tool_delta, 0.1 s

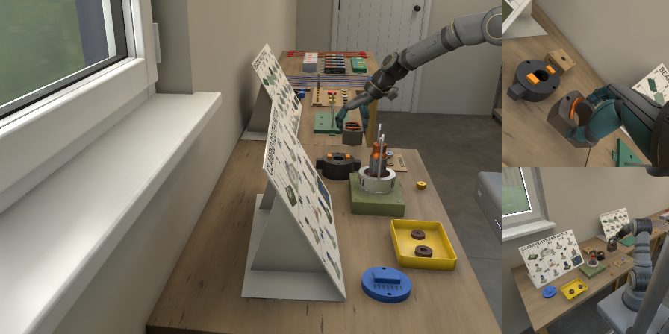R 303 471 1346, 0 100 0, -99 0 14, 51, tips 14 8 105, 16 72 105, 3 72 105. Base. Camera 575, 0 40 91, 100 1 0

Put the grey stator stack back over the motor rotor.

R526495436500500500485t503543486i500471493m501483496 B500500500
